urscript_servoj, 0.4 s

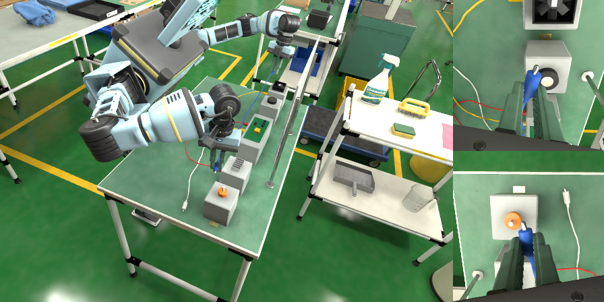R joints 146 60 -91 99 98 -109 115, 506 -377 224, 4 -11 -99, -97 -24 -1, 13. L joints 137 56 -80 96 110 -104 122, 505 302 227, -4 -19 -98, 97 -23 1, 13. Torso joints 311. Base. Camera 688 -912 816, -21 70 -69, 92 37 10
servoj([2.5477, 1.0423, -1.5943, 1.7235, 1.7100, -1.8963, 2.0115]) # right
rq_move(226) # right
servoj([2.3894, 0.9827, -1.3914, 1.6809, 1.9222, -1.8229, 2.1331]) # left
rq_move(226) # left
set_torso([0.311])
set_base([0.000, 0.000, 0.0000])

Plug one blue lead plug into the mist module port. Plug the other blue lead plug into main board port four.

servoj([2.5484, 1.2660, -1.5071, 2.1103, 1.8029, -1.9210, 1.9065]) # right
rq_move(254) # right
servoj([2.3585, 1.1299, -1.3089, 2.0285, 2.0500, -1.8396, 2.0636]) # left
rq_move(255) # left
